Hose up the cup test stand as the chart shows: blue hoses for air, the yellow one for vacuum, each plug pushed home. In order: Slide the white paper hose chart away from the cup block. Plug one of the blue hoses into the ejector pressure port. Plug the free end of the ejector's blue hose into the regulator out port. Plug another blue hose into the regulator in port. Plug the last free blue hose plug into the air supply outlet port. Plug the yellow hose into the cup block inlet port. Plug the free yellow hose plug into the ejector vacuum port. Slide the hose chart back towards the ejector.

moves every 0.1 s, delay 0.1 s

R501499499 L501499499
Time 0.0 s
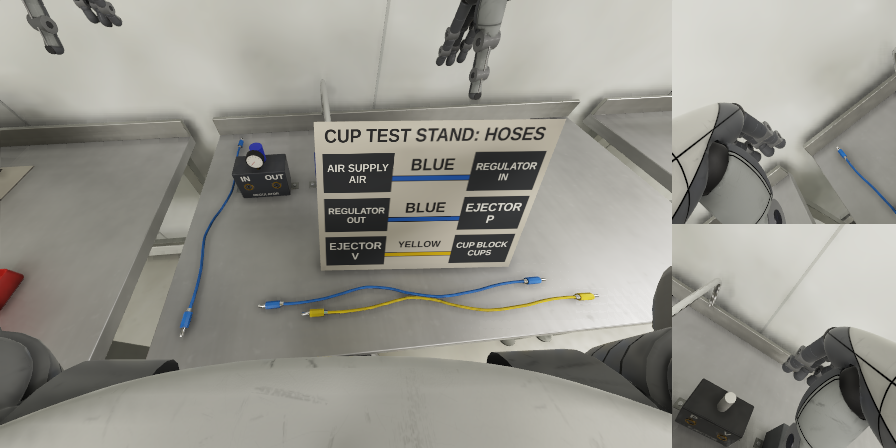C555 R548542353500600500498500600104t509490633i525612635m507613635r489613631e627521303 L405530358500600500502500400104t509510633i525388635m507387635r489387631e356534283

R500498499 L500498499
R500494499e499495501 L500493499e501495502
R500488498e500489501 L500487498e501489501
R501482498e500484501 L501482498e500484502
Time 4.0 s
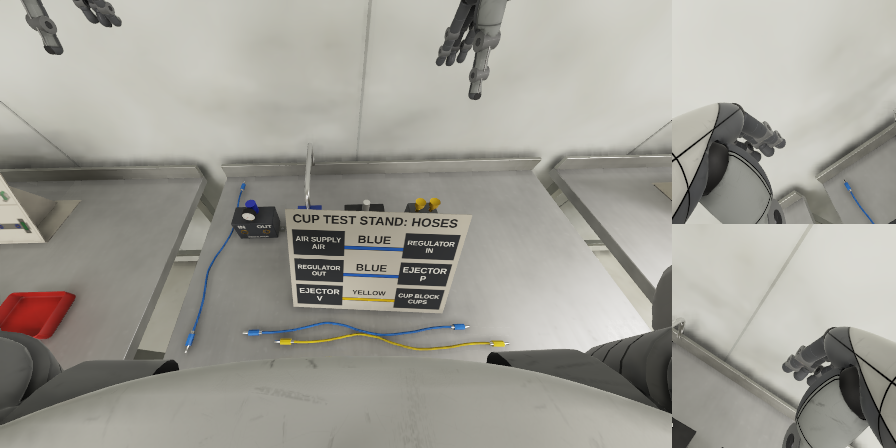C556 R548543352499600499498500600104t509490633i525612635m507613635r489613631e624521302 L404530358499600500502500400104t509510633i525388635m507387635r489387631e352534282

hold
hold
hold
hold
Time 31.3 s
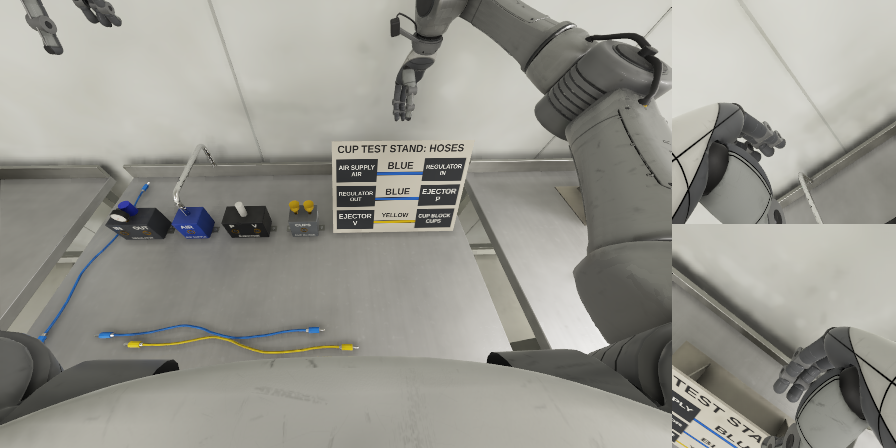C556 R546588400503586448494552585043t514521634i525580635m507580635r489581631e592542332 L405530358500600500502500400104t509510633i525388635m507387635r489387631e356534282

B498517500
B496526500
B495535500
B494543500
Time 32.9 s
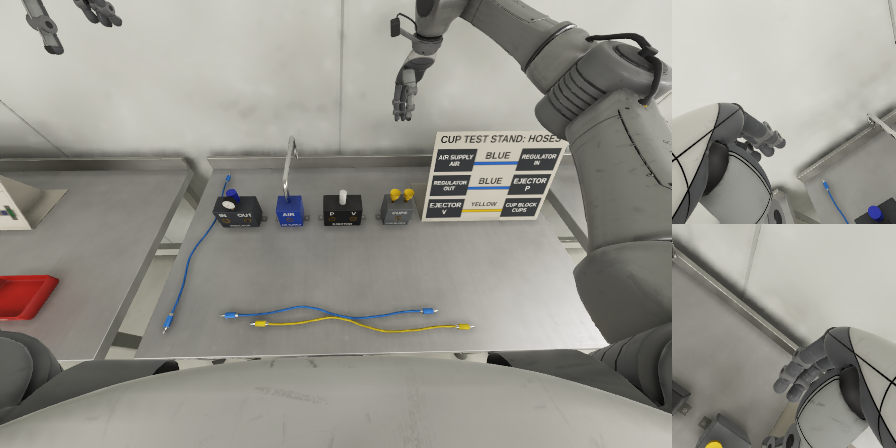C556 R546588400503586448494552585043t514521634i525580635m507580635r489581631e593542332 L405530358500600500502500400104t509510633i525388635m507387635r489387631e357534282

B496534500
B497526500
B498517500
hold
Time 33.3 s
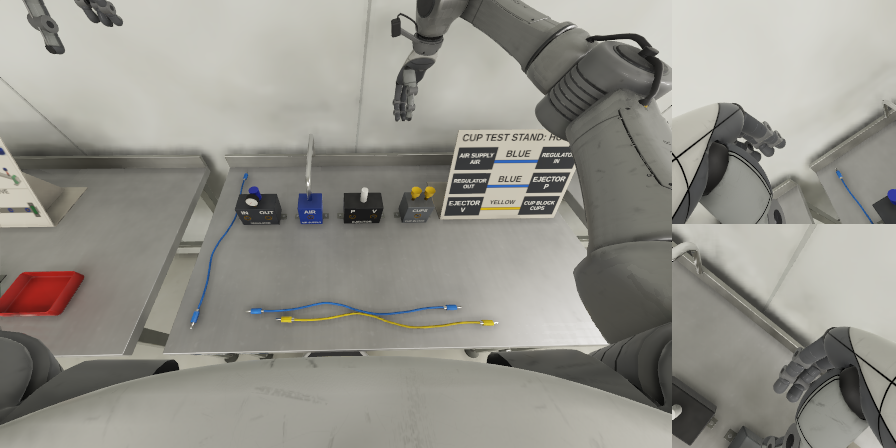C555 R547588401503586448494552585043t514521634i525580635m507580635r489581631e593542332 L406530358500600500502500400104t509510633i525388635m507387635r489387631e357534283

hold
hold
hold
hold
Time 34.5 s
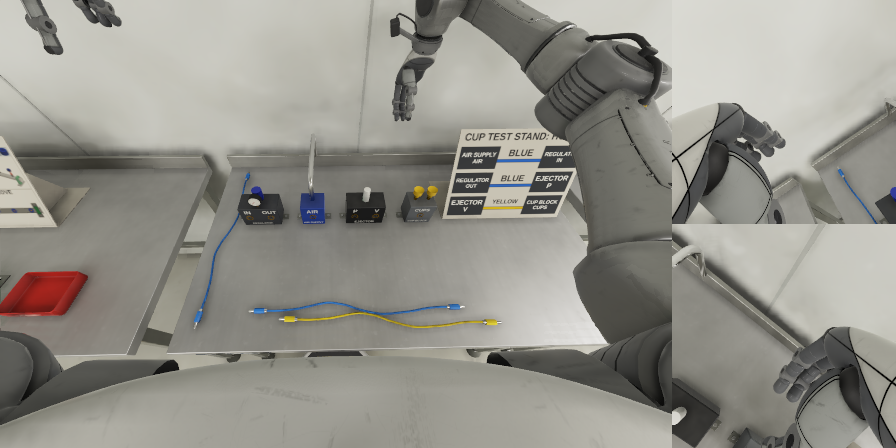C556 R546588400503586448494552585043t514521634i525580635m507580635r489581631e592542332 L405530358500600500502500400104t509510633i525387635m507388635r489387631e356534282

Li493500500m500555459r500565460
Lm501532455r501546444
Lm501511474r502518455
Lr501502480
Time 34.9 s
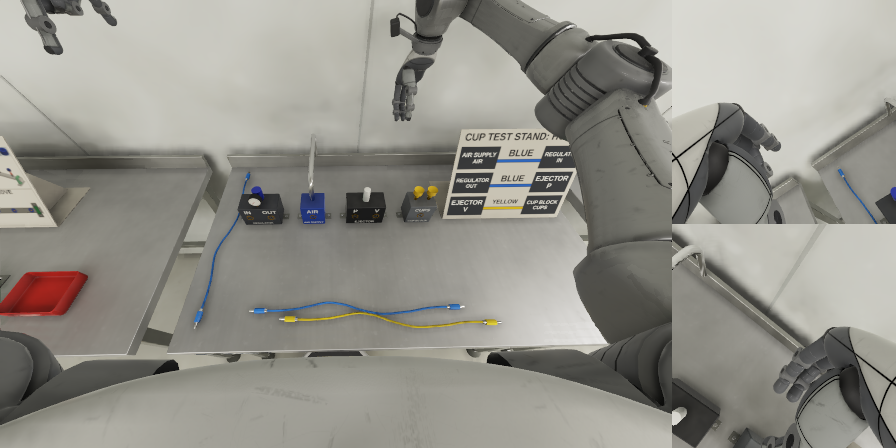C556 R546588400503586448494552585043t514521634i525580635m507580635r489581631e592542332 L405530358500600500502500400074t509510633i517388635m506450594r488455592e356534282

Lm500501494r500500494
Lr500500498
L501499500
L501500504502500500500
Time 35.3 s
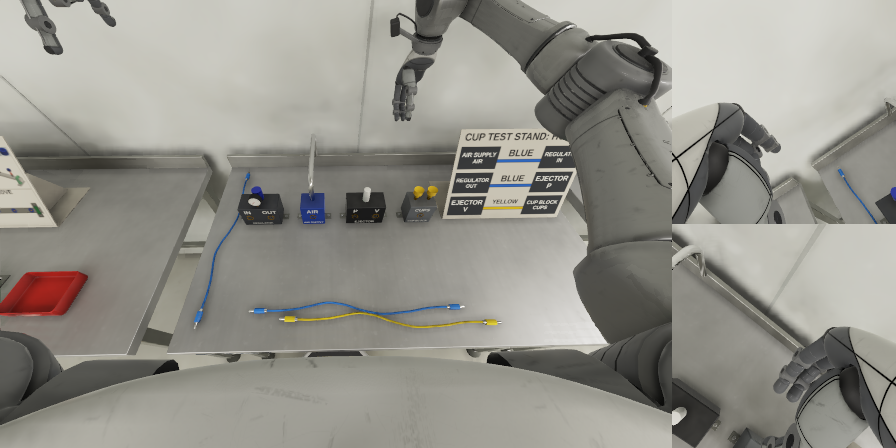C556 R546588400503586448494552585043t514521634i525580635m507580635r489581631e592542332 L405530358500600500502500400073t509510633i517389635m506453581r489457572e356534282

L500500510504500500500
L499501517506501500500e501506504
L498503524509502501500e501507504
L496503530512502502500e501508504
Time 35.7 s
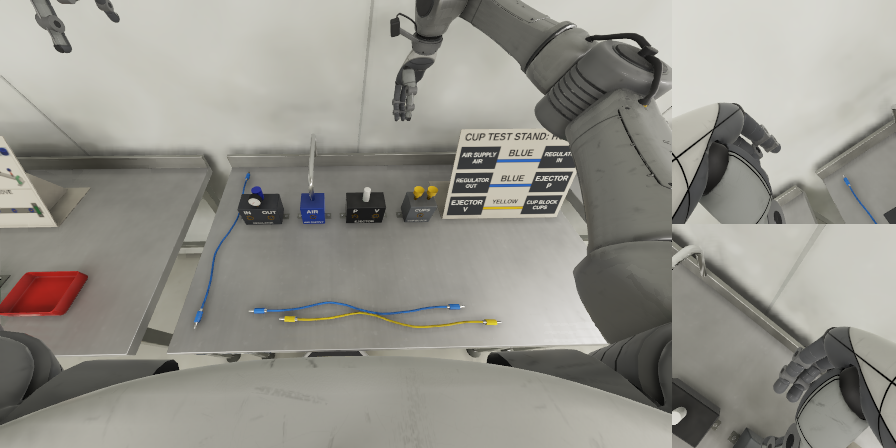C555 R546588400503586449494552585043t514521634i525580635m507580635r489581631e592542332 L404531363500600505501505400073t509510633i517389635m506453580r489457571e356535283

L495503536514502503500e502510506
L493504540516503505500e502514507
L492505543519504508500e503515508
L492506544521506512500e502516506
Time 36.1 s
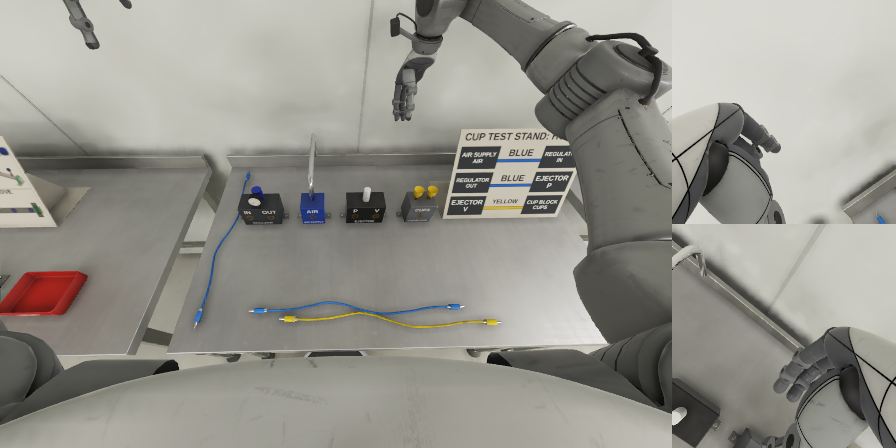C556 R546588400503586449494552585043t514521634i525580635m507580635r489581631e592542332 L401532380496597524497524403073t509510633i517389635m506453580r489457571e356539285

L493508544522508515500e502519506
L495510542523510519500e502520505
L500513539523512523500e502522506
Re495503502 L508518534522515527500e503524506
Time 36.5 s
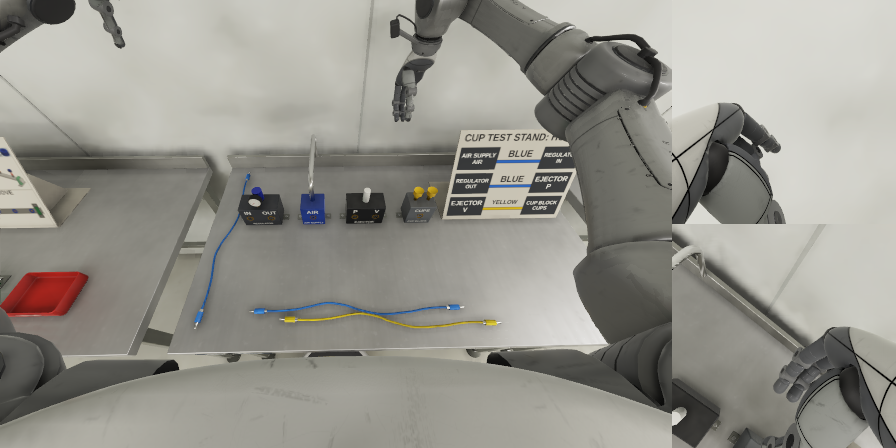C556 R546588400503586449494552585043t514521634i525580635m507580635r489581631e592542332 L397536401480583553478549416073t509510633i517389635m506453580r489457571e357546286

L516525528521519531500e503525504
L526534521520523535500e504527505
L538545513519526539500e505528505
L548558504516529542500e507527507
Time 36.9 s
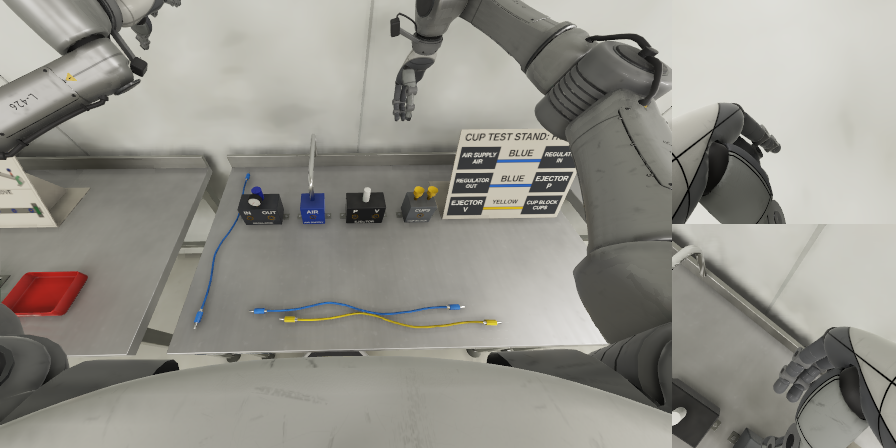C556 R546588400503586449494552585043t514521634i525580635m507580635r489581631e592542331 L403545415468550581434550444073t509510633i517389635m506453580r489457571e357555287

L556569497514532545500e509525509
L560576491512534547500
L561583486511535549500
L558583483510536549500e519512523
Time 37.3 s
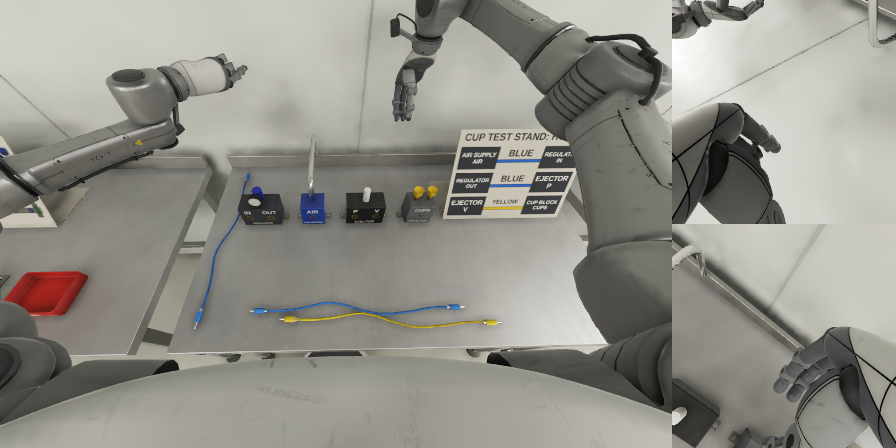C556 R546588400503586449494552585043t514521634i525580635m507580635r489581631e592542332 L426572416489514598401498490073t509510633i517389635m506453580r489457571e361564291

L551584482509537550500e523506528
L540584483509537552500e526501531
L527581484508536551500e528497532
L511577486506535551500e529494531
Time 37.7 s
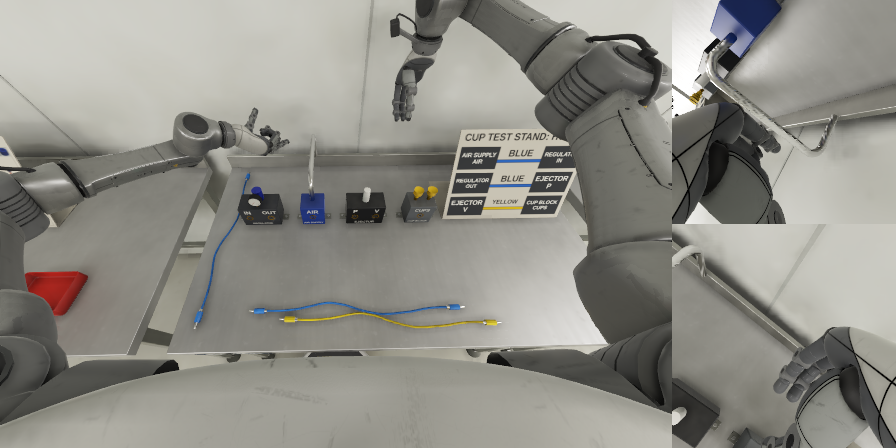C556 R546588400503586449494552585043t514521634i525580635m507580635r489581631e592542331 L450609409537506593437429530073t509510633i517389635m506453580r489457571e369568301

L495571488505533550500
L480562492503531549500
L468552496501529548500e532490528
L459539501500525546500e530492524
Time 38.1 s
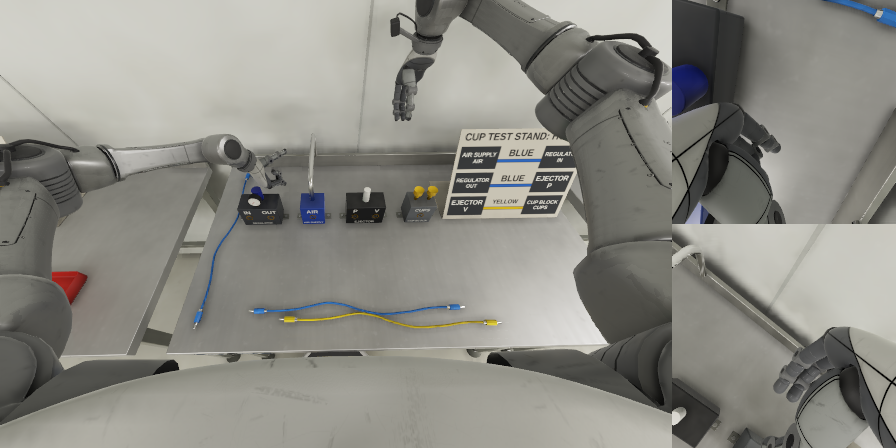C556 R546588400503586449494552585043t514521634i525580635m507580635r489581631e592542331 L450642403563538568520408533073t509510633i517389635m506453580r489457571e380564312

L450529502499522543500e526493519
L449515506499519539500e525492517
L452505509499515536500e526492517
L458498512499512532500e524496515
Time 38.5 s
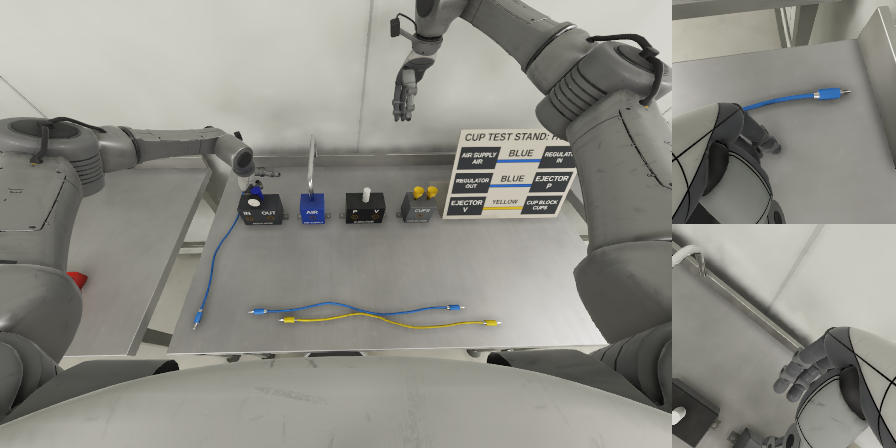C556 R546588400503586449494552585043t514521634i525580635m507580635r489581631e592542331 L429658404547575547580441514072t509510633i517390635m506453580r489457571e390560320

L464492513499509528500e521496511
L471489510499507523500e518499510
L477488508500505518500e515499508
L485492505500503512500
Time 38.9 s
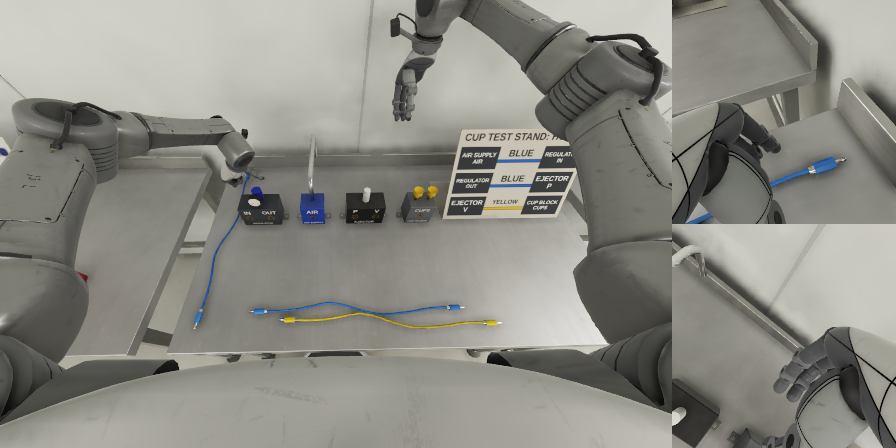C556 R546588400503586448494552585043t514521634i525580635m507580635r489581631e592542331 L411656409519590540598480500073t509510633i517389635m506453580r489457571e396556324

L492494502500501506500
hold
hold
hold
